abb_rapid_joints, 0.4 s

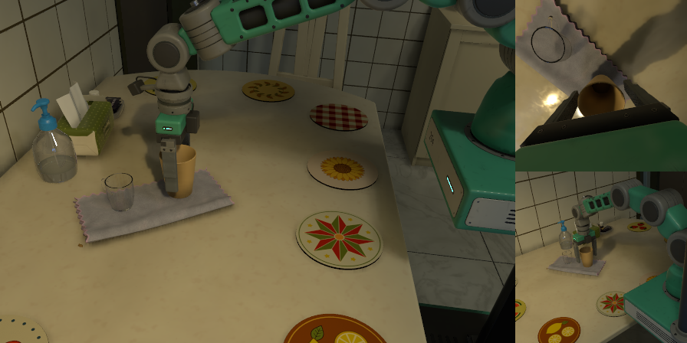R joints -2 54 19 46 0 61 0, 689 20 822, 0 0 -100, 3 -100 0, 98. Torso joints 542. Camera 454 792 1357, 7 -83 -55, -99 -12 5
MoveAbsJ [-1.8,54.4,18.5,46.2,-0.1,60.8,0.2], vmax, fine, tool0;
g_MoveTo 97.8;
Set_torso [542.3];

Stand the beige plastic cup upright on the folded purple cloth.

MoveAbsJ [-1.8,50.8,17.9,47.6,-0.1,63.7,0.2], vmax, fine, tool0;
